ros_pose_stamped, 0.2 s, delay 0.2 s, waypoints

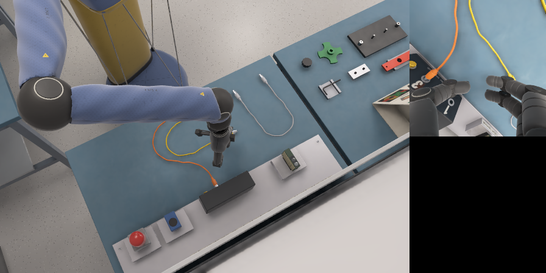R 805 -229 78, 13 0 -99, -48 88 -6, 28, tips 0 -26 159, 15 25 160, -15 25 160. Camera 1003 -560 1274, -22 26 -94, 74 67 1
pose: {position: {x: 0.8051, y: -0.2294, z: 0.0775}, orientation: {x: -0.249, y: 0.966, z: -0.015, w: 0.063}}
gripper: {position: 0.0279}
thumb: {thumb_x: 0.0000, thumb_y: -0.0256, thumb_z: 0.1587}
index: {index_x: 0.0152, index_y: 0.0248, index_z: 0.1604}
middle: {middle_x: -0.0152, middle_y: 0.0249, middle_z: 0.1602}

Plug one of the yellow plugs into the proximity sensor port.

pose: {position: {x: 0.7776, y: -0.1648, z: 0.0612}, orientation: {x: -0.492, y: 0.870, z: -0.004, w: 0.014}}
gripper: {position: 0.0287}
thumb: {thumb_x: 0.0000, thumb_y: -0.0262, thumb_z: 0.1592}
index: {index_x: 0.0152, index_y: 0.0253, index_z: 0.1596}
middle: {middle_x: -0.0152, middle_y: 0.0251, middle_z: 0.1600}
